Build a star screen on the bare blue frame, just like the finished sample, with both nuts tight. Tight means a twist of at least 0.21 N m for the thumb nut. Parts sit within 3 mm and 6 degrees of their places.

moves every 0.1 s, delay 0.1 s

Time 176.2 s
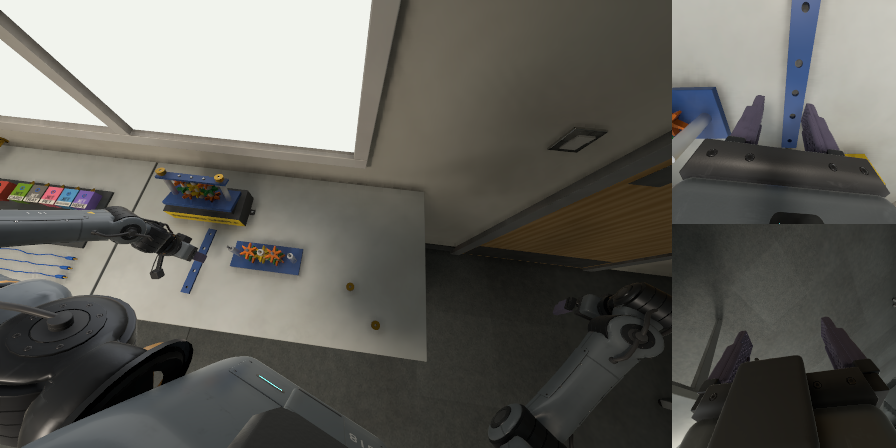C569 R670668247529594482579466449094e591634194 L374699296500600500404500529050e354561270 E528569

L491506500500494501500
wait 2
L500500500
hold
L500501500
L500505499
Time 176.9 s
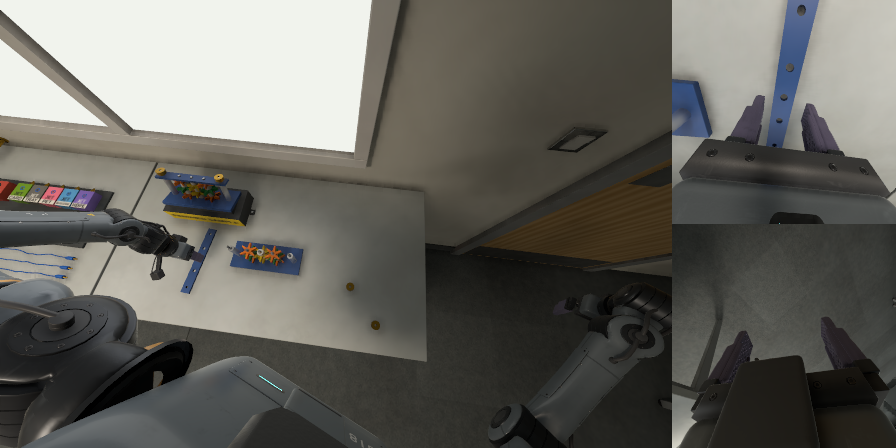C569 R670668247529594482579466449094e591634194 L371701296499600500402500521050e354562271 E528569

L500510499
L501516500501499500500
L501520500501499500487
L500518500500500500500
L500512500
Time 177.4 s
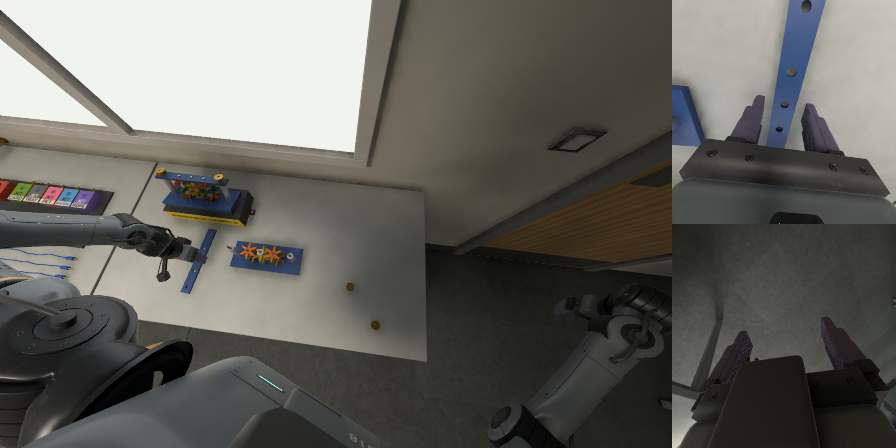C569 R670668247529594482579466449094e591634194 L371709295500600500402500520050e356568276 E528569

hold
L500501500
L499500500500500500491
hold
hold
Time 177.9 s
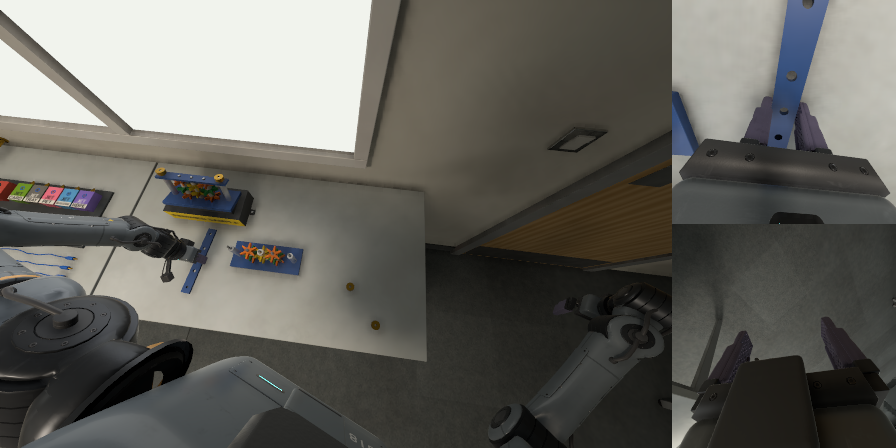C569 R670668247529594482579466449094e591634194 L371711295500600500402500520031e357569276 E528569

hold
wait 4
L500494500
L500487500
L501478501
L503471500500501499500
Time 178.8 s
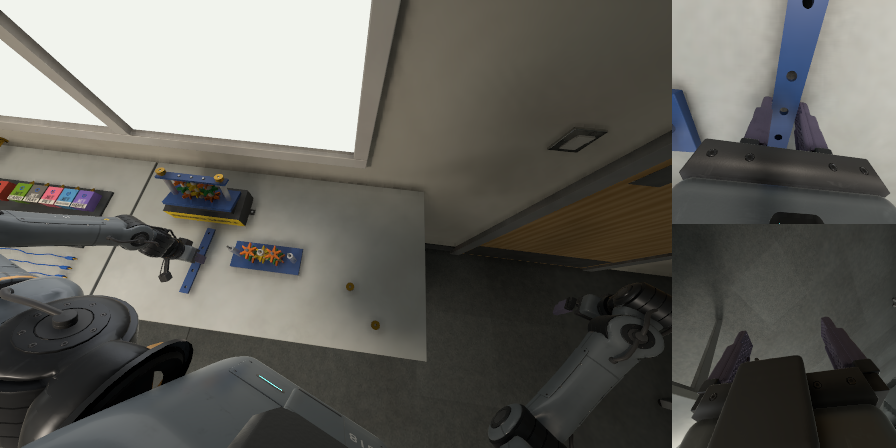C569 R670668247529594482579466449094e591634194 L371708295500600500402500520032e356567275 E528569

L506469500500507499500e492481480
L509471501500513500500
L513472501500516500500
L515473500500518500500
L518475501500518500500
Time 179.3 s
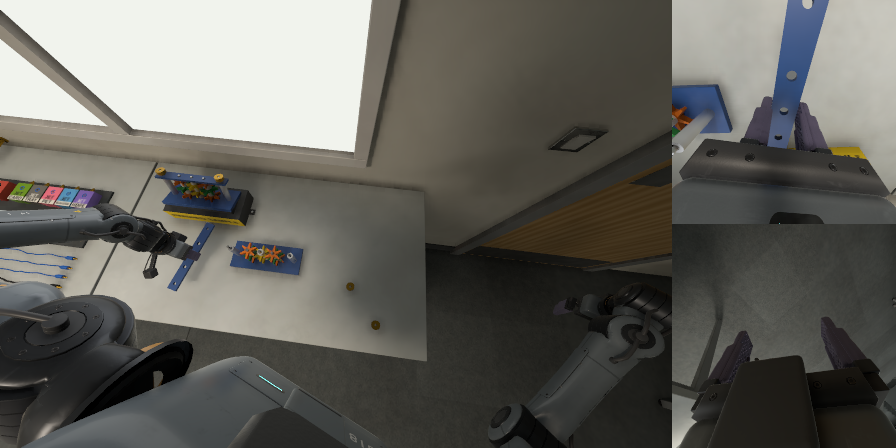C569 R670668247529594482579466449094e591634194 L375692296500600500407500536032e353557266 E528569

L521478501500517500500
L525481501500517500500
L527483501500518500500
L528486501500518500500
L530488501500518500500
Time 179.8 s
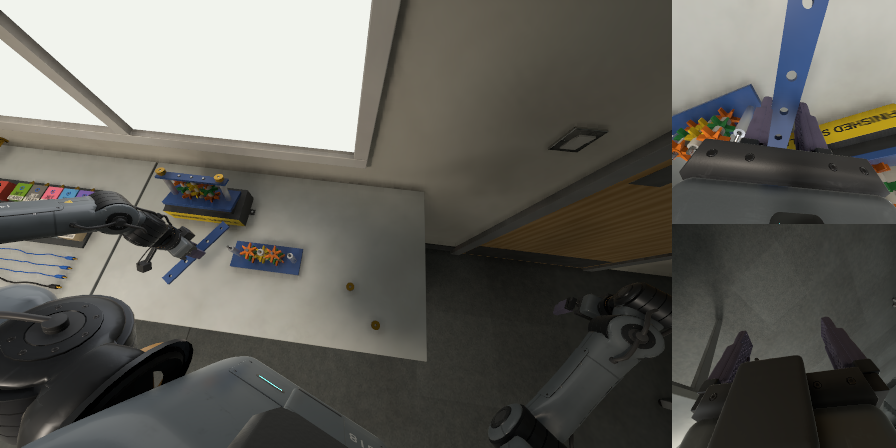C569 R670668247529594482579466449094e591634194 L387680296500600501424500566032e352553263 E528569

L531491501500518500500
L532493500500517500500
L533495500500517500500
L533496501500518500500
L532496501500518500500
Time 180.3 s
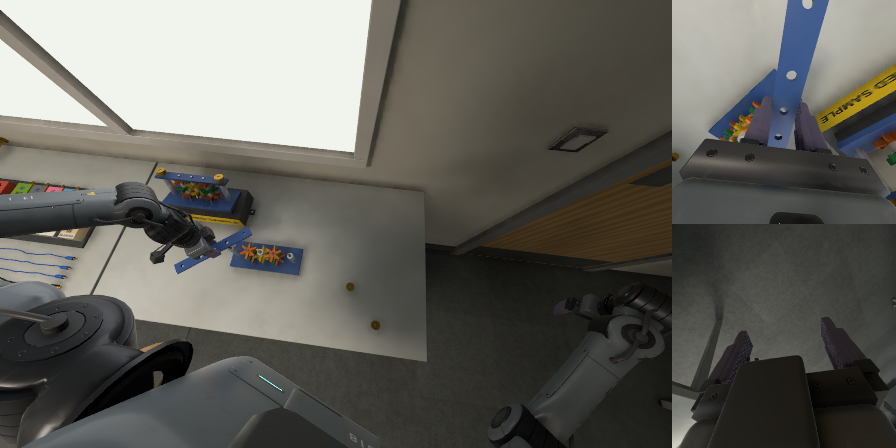C569 R670668247529594482579466449094e591634194 L404676296500600501451499587032e354558269 E528569

L531497501500517500500
L530497501500517500500
L530497501499518500500
L531500500500518500500
L532503500500517500500
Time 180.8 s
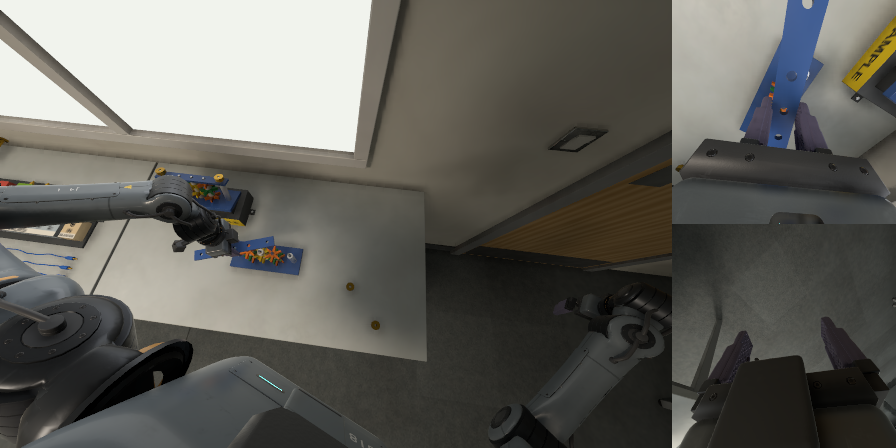C569 R670668247529594482579466449094e591634194 L421674297500600500483500599032e359568281 E528569

L530506500500515500500
L524509501500514500500
L514509500500509500500
L505507500500505500500
L501503500e502498503
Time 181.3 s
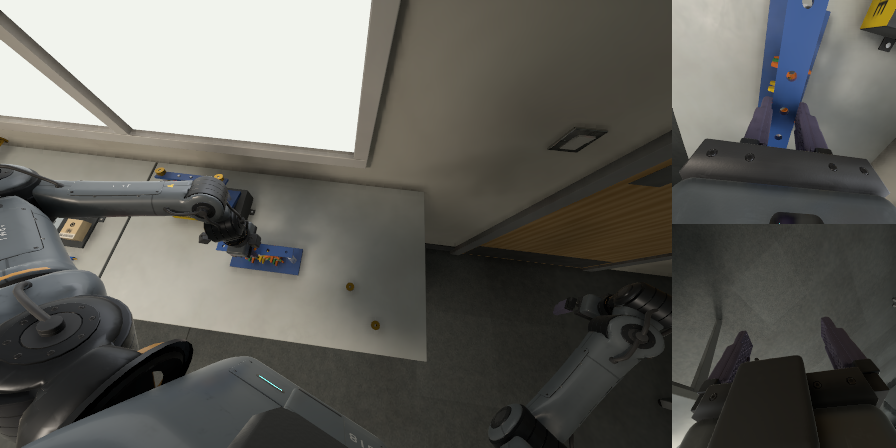C569 R670668247529594482579466449094e591634194 L435678297500600500510500599032e368580291 E528569

hold
R500500500
hold
L500500500
L500502501
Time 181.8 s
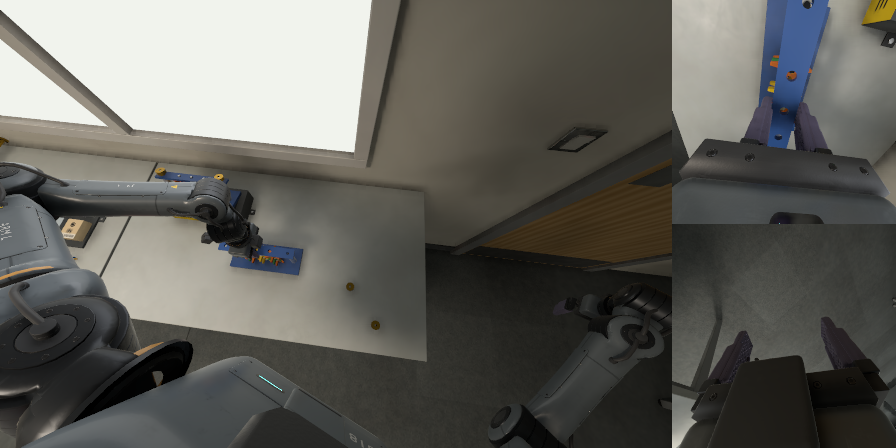C569 R670668247529594482579466449094e591634194 L436679297500600500512500599032e368580292 E528569

L501503502
L501504501
L500504500
L499505500
L499505500
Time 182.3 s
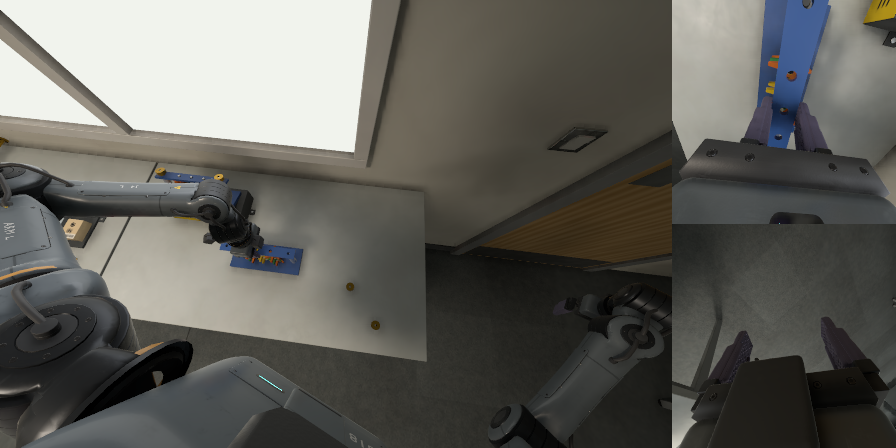C569 R670668247529594482579466449094e591634194 L436681297500600500512500599032e369580292 E528569

L500505500
L500504500
L500504500
L500504500
L501504500
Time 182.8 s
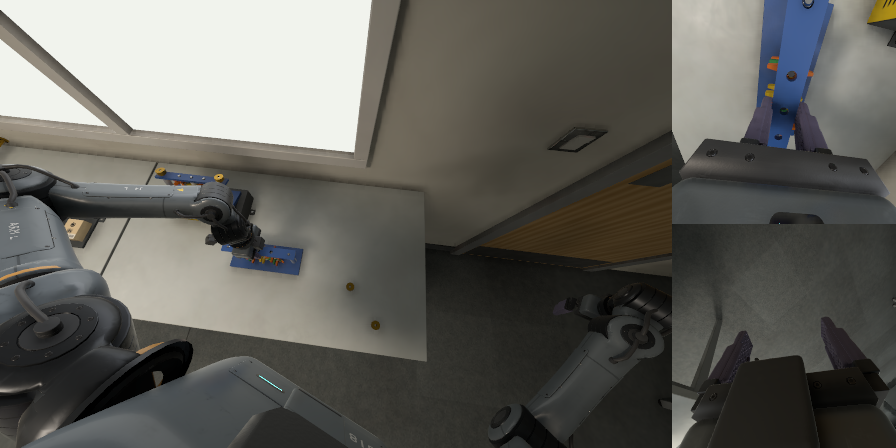C569 R670668247529594482579466449094e591634194 L436684297500600500512500599032e369582292 E528569

L501504500
L500504500
L500504500500500499500
hold
hold
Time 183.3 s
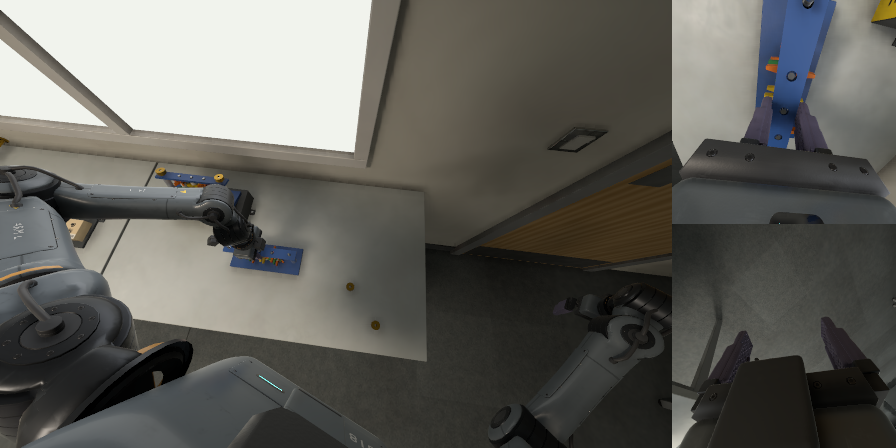C569 R670668247529594482579466449094e591634194 L436686297501600500512500599032e370582292 E528569

hold
hold
hold
L501499501
hold
hold
hold
L501500501500500500514
L501500500500500500513
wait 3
